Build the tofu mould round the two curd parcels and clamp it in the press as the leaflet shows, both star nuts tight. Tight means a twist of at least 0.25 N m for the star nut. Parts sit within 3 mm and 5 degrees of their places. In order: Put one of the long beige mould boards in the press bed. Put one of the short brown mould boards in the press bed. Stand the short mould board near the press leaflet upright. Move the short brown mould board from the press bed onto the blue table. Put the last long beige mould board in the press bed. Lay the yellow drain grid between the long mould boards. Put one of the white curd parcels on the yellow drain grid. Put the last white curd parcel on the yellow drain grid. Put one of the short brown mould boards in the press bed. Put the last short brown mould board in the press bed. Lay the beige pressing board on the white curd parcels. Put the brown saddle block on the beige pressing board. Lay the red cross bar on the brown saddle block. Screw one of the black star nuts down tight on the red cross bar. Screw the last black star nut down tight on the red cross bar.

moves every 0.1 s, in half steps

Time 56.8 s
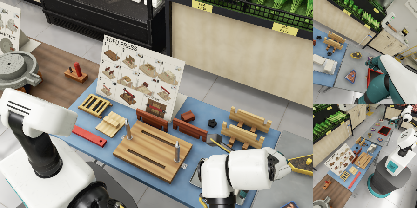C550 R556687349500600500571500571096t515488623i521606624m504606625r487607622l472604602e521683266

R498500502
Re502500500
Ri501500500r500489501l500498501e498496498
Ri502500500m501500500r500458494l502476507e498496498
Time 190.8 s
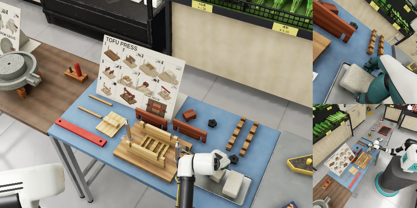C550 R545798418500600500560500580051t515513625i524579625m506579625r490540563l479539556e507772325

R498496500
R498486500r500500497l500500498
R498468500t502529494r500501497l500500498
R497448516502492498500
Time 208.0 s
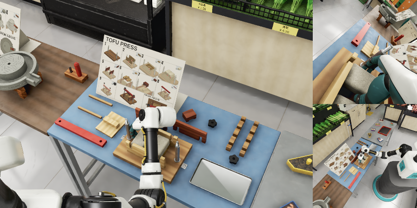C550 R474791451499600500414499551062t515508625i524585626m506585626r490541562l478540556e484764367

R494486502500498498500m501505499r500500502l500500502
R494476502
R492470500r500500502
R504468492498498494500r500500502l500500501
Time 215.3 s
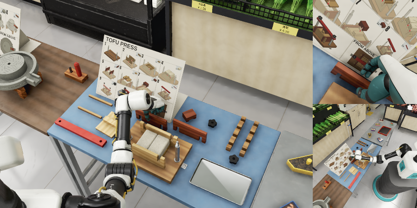C550 R483791482497600494550507587032t515523625i524570625m506570625r491540566l479539559e460754386

hold
Ri500495500m500495500
Rt500505500i500495500m500495500
Rt500504500i500495500m500495500
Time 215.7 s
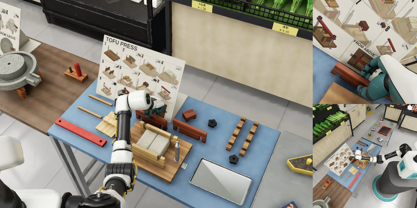C550 R483791482497600494550507587020t515529625i524564625m506565625r491540566l479539559e460754386

Rt500504500i500495500m500494500
Rt500505500i500495500m500494500
Rt500505500i500495500m500494500
Rt500503500i500494500m500494500
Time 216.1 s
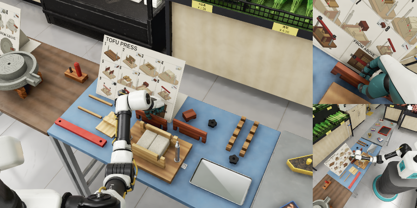C550 R483791482497600494550507587010t515534625i524558626m507558626r491540566l479539559e460754386

Rt500505498i499498499m500497498
Rt501514495i498495497m499495496r499500498l500500498
Rt502522491i498492496m499492495r500500497
R498498500t502523491i498490496m499490495l501500497
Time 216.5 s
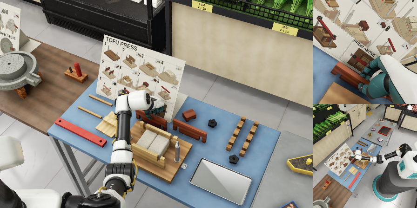C550 R483791482497600494550507587007t515535624i523558625m506558625r490540564l479539558e460754386

R498494500t502521492r500500497
R498482500t502520493i498489496r500500497l501501497
R498464498
R500438494502496500500r500500497l500500498
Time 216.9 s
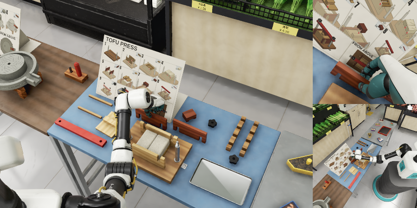C550 R483788483497600494550507587007t515536624i524558625m506558625r490540561l479540555e460753387

R505410484500484500500t502520492l500500498
R509404470500470500500r500501497l500500498
R516418455500454502500
R521446443500444502500
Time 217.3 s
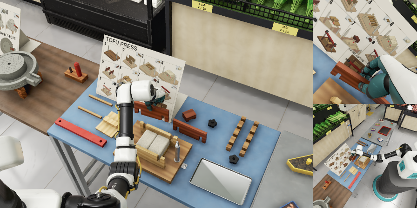C550 R485770477497600494532507595007t515536624i524558625m506558625r491541558l479540553e465754386

R523460439500438502500r499501498l500501499
R521470439500438504500
R519476441498440504500
R521480441498440502500
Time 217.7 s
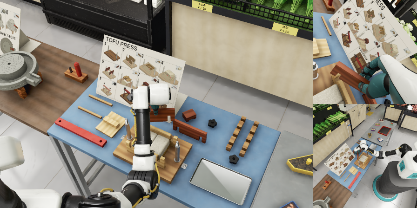C550 R490763465499600493489507599007t515536624i524558625m506558625r490542556l479541552e481756379

R521486441498440504500r500502499l500501499
R521492439498438504500
R521494437498438504500
R521498439498440504500
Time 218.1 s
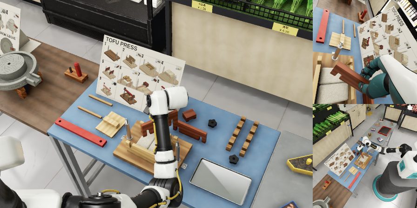C550 R494761455501600492453507588007t515536624i524558625m506558625r490543556l478542551e500753371

R521500441498440504500
R519504445498444504500
R516508449498448502500
R514514459498460502500
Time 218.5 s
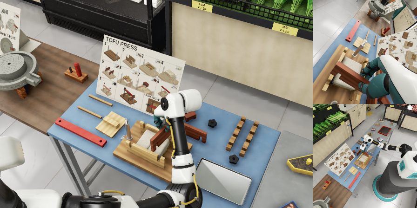C550 R498762442503600492419507558007t515536624i524558625m506558625r490543556l478542551e513748364

R507520474498476502500
R503518488498488502500
R500510496
hold
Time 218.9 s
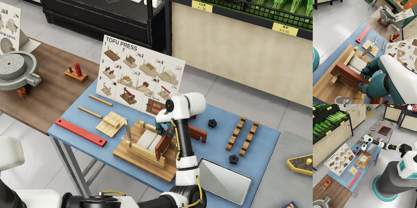C550 R500765438503600491412507547007t515536624i524558625m506558625r490543556l478542551e514747361

hold
hold
R498500498504500506500
R500502498506500510500
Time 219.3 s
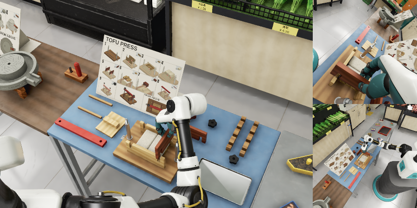C550 R500765438501600492412505547007t515536624i524558625m506558625r490543556l478542551e515747361

R500506496504502508500
R498510496502502504500
R498512498
R498520500
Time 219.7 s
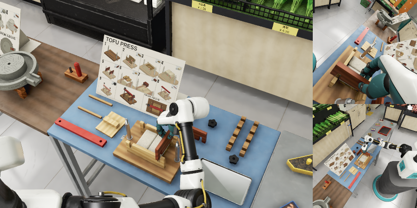C550 R500767438497600494412501548007t515536624i524558625m506558625r490543556l478542551e518746358

R498532500
R496542498500500498500
R498530498
hold
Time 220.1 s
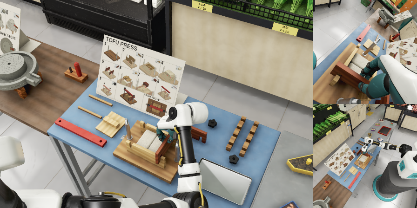C550 R500774438498600494412501548007t515536624i524558625m506558625r490543556l478542551e515749356

hold
hold
R498500500500498500500
R496504502
R496508502
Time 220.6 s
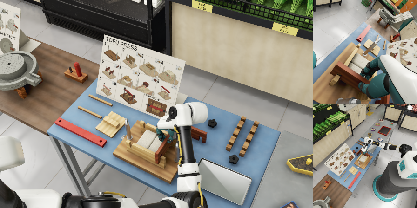C550 R499775438498600494412501547007t515536624i524558625m506558625r490543556l478542551e515749357

R496510500
R498510498
hold
R498506500
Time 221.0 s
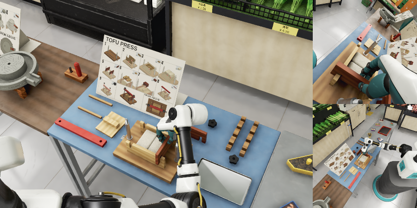C550 R500776438498600494412501547007t515536624i524558625m506558625r490543556l478542551e514750357

R496508500
R496512498500500498500
R498510496502500496500
R498510496504498494500
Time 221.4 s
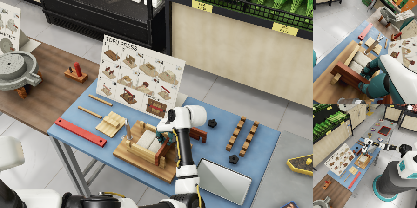C550 R499779438500600495412502547007t515536624i524558625m506558625r490543556l478542551e513751356

R498510496
R496512496502500496500
R496512496
R498510498502500498500
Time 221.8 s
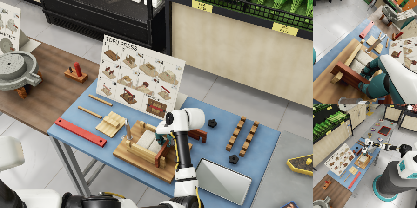C550 R499781437502600496412503547007t515536624i524558625m506558625r490543556l478542551e513753354

R498510498504500498500
R498512498
R498512498
R498510500502500502500
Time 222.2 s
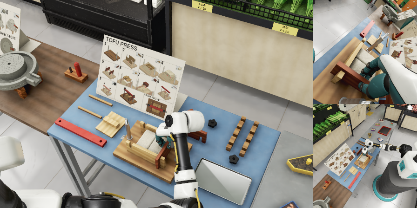C550 R499783437502600498412503547007t515536624i524558625m506558625r490543556l478542551e513753353

R498510500
R500510500502500504500
hold
Rt501519493
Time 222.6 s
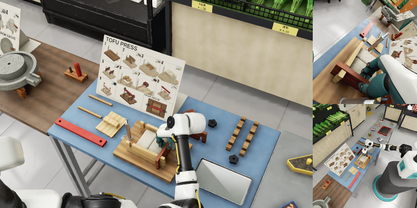C550 R499785437500600499412500547007t515536624i524558625m506558625r490543556l478542551e513753352

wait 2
Rt501514495i499492497m499492496
Rt500504499i500498499m500498499
Rt500499500i500501500m500501500
Rt500497500i500504500m500504500
Rt500495500i500505500m500506500
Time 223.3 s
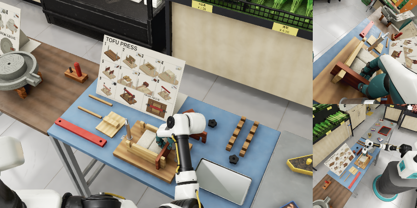C550 R499785437500600499412500547011t515534624i524559625m506559625r490543556l478542551e513753352

Rt500491500i500509500m500509500r500499502l500499501
Ri500506500r500498506l501498505
Rt500493500m500504500r500498504l500498504
Rr500498507l501498504
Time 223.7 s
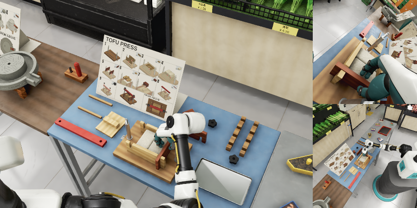C550 R499785438500600499412501547026t515527624i524567625m506568625r490541560l478540554e513754353

Rl500499505
R500496498t500497500r500499505
R500476496r500500502
R502456498502502500500r500500501
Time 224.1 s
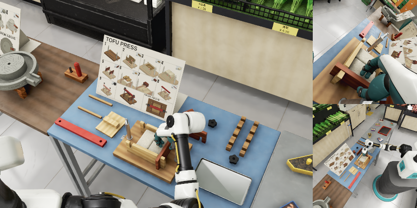C550 R499783438500600499412501547027t515525624i524567625m506568625r490540565l478539559e514753353

R510452508502516502500
R519462517502532504500
R527478527504548504500t501500500
R529496531506556504500t500502500
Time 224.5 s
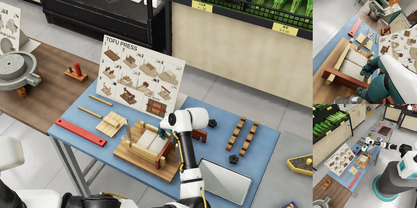C550 R503775441498600500424498564029t515523624i524567625m506568625r490540566l478539559e518749351

R529504531506558504500t500503500
R531504531506558502500
R530504533506558502500
R530504535508560502500
